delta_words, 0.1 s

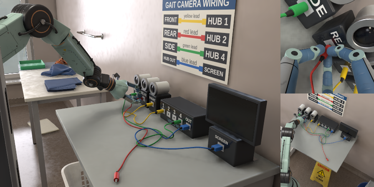R -9 379 1178, 77 50 39, 61 -41 -67, 8, tips 0 -14 145, 7 4 143, -12 8 146. Base. Camera 427, 0 29 96, 100 0 0

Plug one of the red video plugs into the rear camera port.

R right 4 away 1 tipaway 0 close 8t500509496i494497497m512491493 B500500500
